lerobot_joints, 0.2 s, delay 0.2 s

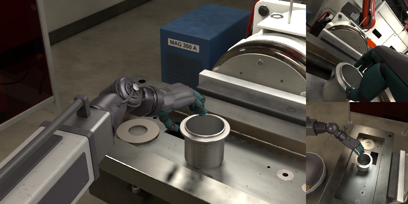R joints -13 91 55 -40 -39 47, 754 94 136, 41 -10 -90, 88 -22 43, 49, tips 15 16 122, 21 81 123, 4 79 123, -12 79 119, -27 81 106. Torso joints 558. Camera 14 -394 704, 68 53 -51, 60 -80 -4
{"j1.pos": -13.2, "j2.pos": 90.9, "j3.pos": 55.2, "j4.pos": -39.9, "j5.pos": -38.7, "j6.pos": 46.9, "grip.pos": 52, "thumb_x.pos": 14.7, "thumb_y.pos": 16.1, "thumb_z.pos": 121.8, "index_x.pos": 20.7, "index_y.pos": 80.8, "index_z.pos": 123.0, "middle_x.pos": 3.6, "middle_y.pos": 78.9, "middle_z.pos": 122.8, "ring_x.pos": -12.5, "ring_y.pos": 79.5, "ring_z.pos": 119.2, "little_x.pos": -27.0, "little_y.pos": 81.4, "little_z.pos": 106.4, "t1.pos": 558.0}

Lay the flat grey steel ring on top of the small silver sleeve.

{"j1.pos": -21.1, "j2.pos": 91.9, "j3.pos": 114.4, "j4.pos": -49.6, "j5.pos": -51.5, "j6.pos": 61.4, "grip.pos": 52, "thumb_x.pos": 14.6, "thumb_y.pos": 16.1, "thumb_z.pos": 122.2, "index_x.pos": 20.8, "index_y.pos": 79.6, "index_z.pos": 123.0, "middle_x.pos": 3.6, "middle_y.pos": 78.9, "middle_z.pos": 122.8, "ring_x.pos": -12.4, "ring_y.pos": 79.7, "ring_z.pos": 119.1, "little_x.pos": -27.2, "little_y.pos": 81.5, "little_z.pos": 106.4, "t1.pos": 558.0}
